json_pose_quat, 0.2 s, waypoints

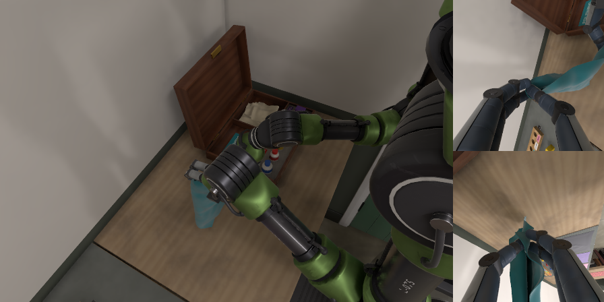R 414 15 214, 16 39 -91, -93 37 0, 0, tips 0 -8 146, 12 4 148, -12 5 147. L 462 133 353, 80 -21 -57, -60 -16 -78, 0, tips 0 5 147, 12 -5 147, -12 -4 148. Base. Camera 173 450 983, 32 -52 -79, -87 -49 -3
{"right": {"position": [0.414, 0.015, 0.214], "rotation": [0.177, -0.549, 0.809, 0.119], "gripper": 0.000, "thumb": [0.000, -0.008, 0.146], "index": [0.012, 0.004, 0.148], "middle": [-0.012, 0.005, 0.147]}, "left": {"position": [0.462, 0.133, 0.353], "rotation": [0.223, -0.641, 0.610, -0.409], "gripper": 0.000, "thumb": [0.000, 0.005, 0.147], "index": [0.012, -0.005, 0.147], "middle": [-0.012, -0.004, 0.148]}, "base": [0.000, 0.000, 0.000]}

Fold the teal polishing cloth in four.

{"right": {"position": [0.415, 0.010, 0.220], "rotation": [0.158, -0.551, 0.812, 0.105], "thumb": [0.000, 0.003, 0.142], "index": [0.012, -0.006, 0.143], "middle": [-0.012, -0.002, 0.143]}, "left": {"position": [0.464, 0.134, 0.353], "rotation": [0.192, -0.684, 0.566, -0.419], "thumb": [0.000, -0.002, 0.144], "index": [0.012, -0.001, 0.145], "middle": [-0.012, 0.003, 0.145]}}
